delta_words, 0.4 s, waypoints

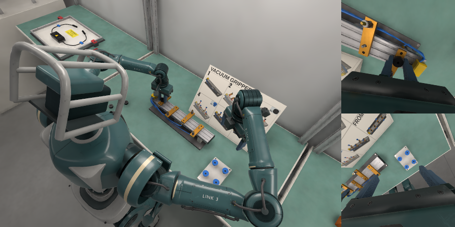R 241 647 387, 0 100 0, 33 0 -94, 110. L -42 827 728, 0 100 0, -86 0 52, 27. Base. Camera 923, 0 80 60, 100 0 0

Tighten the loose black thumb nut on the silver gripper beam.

R right 0 L up 1 cw 47 close 27 B500500500
